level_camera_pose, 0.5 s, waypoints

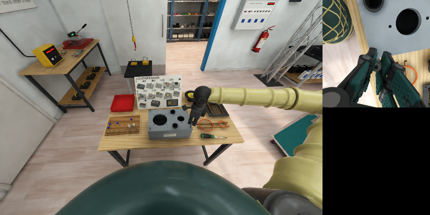R 203 581 398, 1 100 0, 43 0 90, 11. Base. Head -5 48. Camera 781, 0 74 67, 100 0 0
R551645350501600500543500590011 B500500500 E500500

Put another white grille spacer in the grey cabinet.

R551648350501600500544499590000
